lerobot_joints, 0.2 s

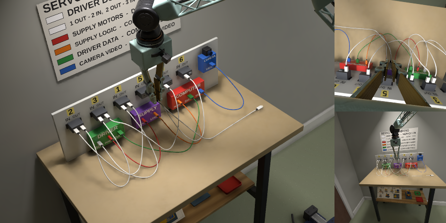R joints 46 38 75 -3 65 46, 640 -653 197, -1 -6 -100, 100 -1 -1, 12. Torso joints 61. Base. Camera 1314 474 1198, -41 -65 -64, -81 59 -8
{"j1.pos": 45.8, "j2.pos": 37.5, "j3.pos": 75.4, "j4.pos": -3.2, "j5.pos": 65.3, "j6.pos": 45.7, "grip.pos": 7, "t1.pos": 60.7, "forward.pos": 0.0, "left.pos": 0.0, "turn_left.pos": 0.0}

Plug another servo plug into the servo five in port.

{"j1.pos": 46.4, "j2.pos": 39.1, "j3.pos": 73.9, "j4.pos": -2.8, "j5.pos": 64.1, "j6.pos": 45.0, "grip.pos": 0, "t1.pos": 60.7, "forward.pos": 0.1, "left.pos": -0.1, "turn_left.pos": 0.0}
